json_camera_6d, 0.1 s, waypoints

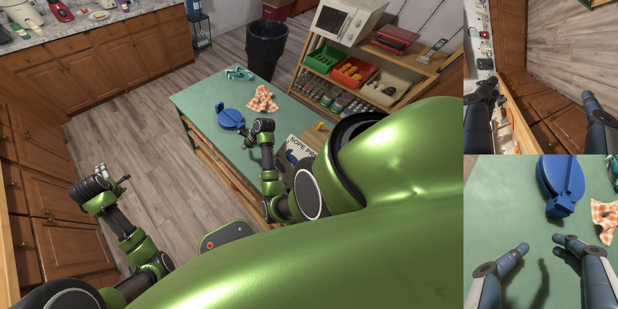R 88 -90 903, -10 -13 99, 44 -89 -8, 36, tips 0 -27 145, 12 26 147, -12 26 147. L -545 109 708, -53 -26 81, 37 79 49, 126, tips 0 75 145, 12 -74 147, -12 -74 147. Base. Camera 818, 0 -50 -87
{"right": {"position": [0.088, -0.090, 0.903], "rotation": [-0.892, -0.427, -0.148, 0.441, -0.894, -0.077], "gripper": 0.036, "thumb": [0.000, -0.027, 0.145], "index": [0.012, 0.026, 0.147], "middle": [-0.012, 0.026, 0.147]}, "left": {"position": [-0.545, 0.109, 0.708], "rotation": [0.760, -0.564, 0.323, 0.373, 0.785, 0.494], "gripper": 0.126, "thumb": [0.000, 0.075, 0.145], "index": [0.012, -0.074, 0.147], "middle": [-0.012, -0.074, 0.147]}, "base": [0.000, 0.000, 0.000]}

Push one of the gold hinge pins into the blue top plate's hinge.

{"right": {"position": [0.093, -0.100, 0.915], "rotation": [-0.891, -0.429, -0.149, 0.443, -0.894, -0.074], "gripper": 0.036, "thumb": [0.000, -0.028, 0.145], "index": [0.012, 0.026, 0.147], "middle": [-0.012, 0.026, 0.147]}, "left": {"position": [-0.545, 0.109, 0.710], "rotation": [0.760, -0.561, 0.327, 0.374, 0.790, 0.485], "gripper": 0.126, "thumb": [0.000, 0.075, 0.145], "index": [0.012, -0.074, 0.147], "middle": [-0.012, -0.074, 0.147]}, "base": [-0.001, 0.000, 0.001]}
